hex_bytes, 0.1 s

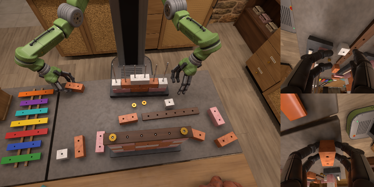R -397 754 453, 43 90 -6, 14 0 99, 37, tips 18 -27 147, 18 27 147, -18 27 147, -18 -27 146. L 204 671 443, -40 90 -16, 39 1 -92, 53, tips 18 75 147, 18 7 135, -18 7 134, -18 74 147. Base. Camera 782, 2 88 48, 100 -2 0

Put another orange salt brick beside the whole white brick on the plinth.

805802807800800800D9B8008B47A680070D77180070E77C8008F776E80080080080080080095B800800800800800800800800800800800800800800800
